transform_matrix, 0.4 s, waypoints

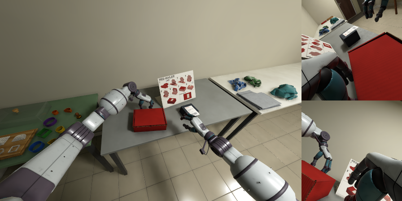R 598 -247 905, 64 40 -65, 61 24 75, 30, tips 21 33 153, 30 83 155, 6 83 154. L 784 40 856, -4 -1 -100, -19 98 0, 47, tips 21 -24 153, 29 -92 155, 6 -92 155. Base. Head 0 42. Camera 155 0 1518, 74 0 -67, 0 -100 0
right matrix: -0.463 0.609 0.644 0.598 0.882 0.244 0.403 -0.247 0.088 0.755 -0.650 0.905; gripper: 0.030; thumb: 0.021 0.033 0.153; index: 0.030 0.083 0.155; middle: 0.006 0.083 0.154
left matrix: -0.981 -0.190 -0.038 0.784 -0.190 0.982 -0.010 0.040 0.040 -0.002 -0.999 0.856; gripper: 0.047; thumb: 0.021 -0.024 0.153; index: 0.029 -0.092 0.155; middle: 0.006 -0.092 0.155
base: 0.000 0.000 0.000
head: -0.002 0.735

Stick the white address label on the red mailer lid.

right matrix: -0.564 0.286 0.774 0.612 0.823 0.124 0.554 -0.361 0.063 0.950 -0.306 0.879; thumb: 0.022 0.033 0.153; index: 0.030 0.082 0.154; middle: 0.006 0.084 0.154
left matrix: -0.981 -0.190 -0.039 0.784 -0.190 0.982 -0.009 0.040 0.040 -0.002 -0.999 0.856; index: 0.030 -0.091 0.154
